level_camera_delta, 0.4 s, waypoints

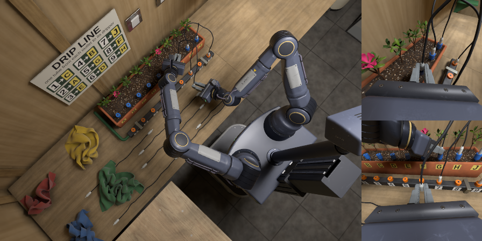R 79 1194 441, -72 50 48, 55 0 83, 11. L -14 1181 596, 21 50 84, 97 0 -24, 11. Base. Camera 1307, 0 98 21, 100 0 0

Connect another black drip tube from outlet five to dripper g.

R500500500500500500489 L501500500500500500515 B500500500
